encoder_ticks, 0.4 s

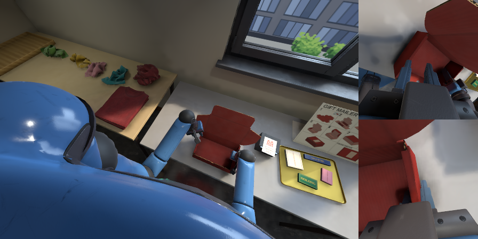R joints -6 -3 90 -2 -71 5, 475 -183 783, 28 0 -96, 1 -100 1, 13. L joints -12 0 112 13 -96 45, 462 82 927, 22 -28 -94, 45 -82 35, 30. Torso joints 750. Base. Camera 88 30 1662, 48 23 -85, 43 -90 0
1984,2019,3068,2026,1241,2106,13,1911,2045,3323,2199,959,2554,30,750,0,0,2048

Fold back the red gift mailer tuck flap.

1984,2027,3040,2023,1254,2108,0,1985,2084,3309,2320,913,2647,30,749,0,0,2048
